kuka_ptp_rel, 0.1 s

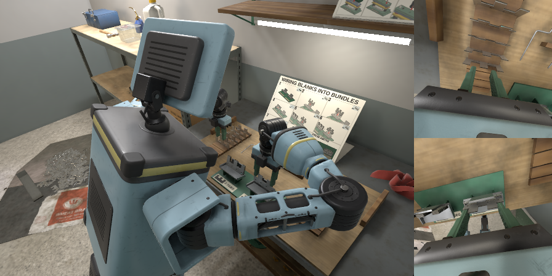R joints 116 36 -89 115 -81 93 -108, 408 -128 120, -12 -1 -99, 12 -99 -1, 64. L joints 116 49 -95 111 90 -87 68, 466 229 84, -1 0 -100, 12 -99 0, 32. Torso joints 431. Base. Camera -71 -578 800, 39 70 -60, 83 -55 -10

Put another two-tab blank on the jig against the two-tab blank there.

R: PTP_REL {A1 -0.34, A2 0.00, A3 -0.19, A4 -0.02, A5 -0.40, A6 -0.23, A7 -0.07}
R: GRIP(54.6)
L: PTP_REL {A1 -0.45, A2 -0.05, A3 -0.17, A4 -0.10, A5 -0.44, A6 0.37, A7 -0.03}
